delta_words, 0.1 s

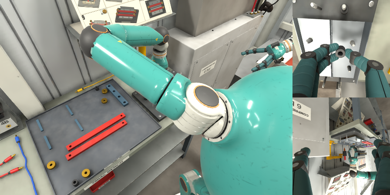R 526 531 728, -83 56 2, -2 0 -100, 126, tips 0 -75 146, 12 74 147, -12 74 147. L 63 585 641, 3 100 -3, -63 4 78, 10, tips 0 15 145, 12 -13 147, -12 -11 146. Base. Camera 683, 0 74 67, 100 0 0

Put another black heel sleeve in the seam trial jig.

R right 0 tipaway 0t500500500i500500500m500500500 L right 27 away 21 tipaway 0 close 10t500490496i500509497m500507497
